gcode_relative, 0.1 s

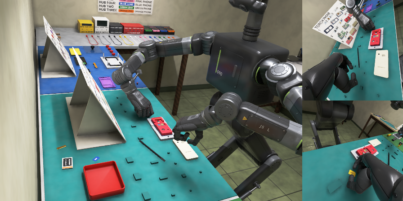R 384 -146 1, -17 -14 -97, -55 84 -3, 11, tips 17 29 106, 18 65 108, 6 44 74, -10 40 66, -21 39 60. L 379 216 108, 0 0 -100, -65 76 0, 4, tips 17 -33 107, 18 -61 108, 6 -43 74, -10 -40 66, -21 -39 59. Base. Camera 815 792 634, -39 -79 -47, -92 38 12

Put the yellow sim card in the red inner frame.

T1 G91 G1 X-0.1 Y0.0 Z-3.0 A0.0 B0.0 C0.0 S11.1
